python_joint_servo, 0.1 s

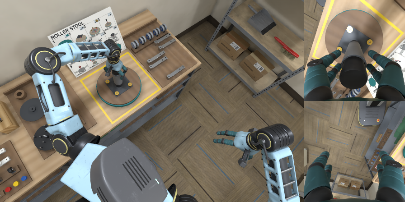R joints 116 71 -83 114 -68 115 138, 377 -304 1188, 0 0 -100, 0 100 0, 112, tips 19 -66 131, 19 66 131, -19 66 131, -19 -66 131. L joints -45 132 21 95 -60 59 122, 484 359 972, -1 0 -100, -19 98 0, 60, tips 18 38 131, 19 -38 131, -19 -39 131, -19 39 131. Torso joints 732. Base. Camera 118 -10 1861, 34 11 -93, 51 -86 9
right.servo_j([2.017, 1.247, -1.448, 1.986, -1.194, 2.001, 2.403])
right.gripper.move(0.112)
right.move_thumb(0.019, -0.066, 0.131)
right.move_index(0.019, 0.066, 0.131)
right.move_middle(-0.019, 0.066, 0.131)
right.move_ring(-0.019, -0.066, 0.131)
left.servo_j([-0.782, 2.307, 0.363, 1.664, -1.044, 1.034, 2.122])
left.gripper.move(0.060)
left.move_thumb(0.018, 0.038, 0.131)
left.move_index(0.019, -0.038, 0.131)
left.move_middle(-0.019, -0.039, 0.131)
left.move_ring(-0.019, 0.039, 0.131)
torso.move(0.732)
base.move(0.000, 0.000, 0.000)

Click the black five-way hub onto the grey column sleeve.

left.servo_j([-0.768, 2.305, 0.362, 1.670, -1.042, 1.043, 2.124])
left.move_index(0.019, -0.039, 0.131)
left.move_ring(-0.019, 0.039, 0.130)
